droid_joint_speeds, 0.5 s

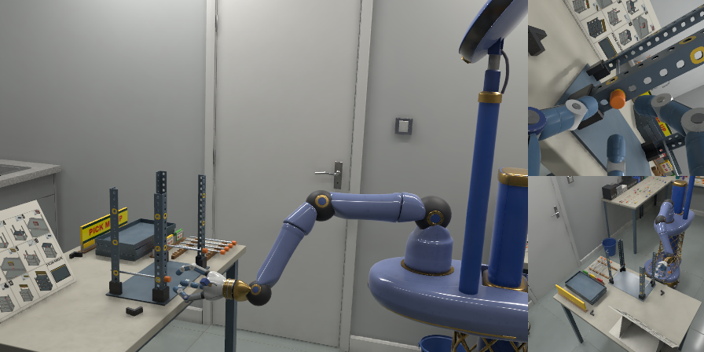R joints -13 83 31 72 15 -72 23, 762 289 75, 100 2 -2, 3 -86 50, 39, tips 0 -27 146, 24 14 147, -23 14 146. Torso joints 594. Base. Camera 7 1725 738, 32 -93 -20, -94 -33 3

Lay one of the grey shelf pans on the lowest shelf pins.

[0.01, -0.03, 0.00, 0.09, 0.00, -0.06, 0.01, 0.73, 0.000, 0.000, 0.000, 0.000, 0.000, 0.000, 0.000, 0.000, 0.000, 0.000, 0.000, 0.000, 0.000]
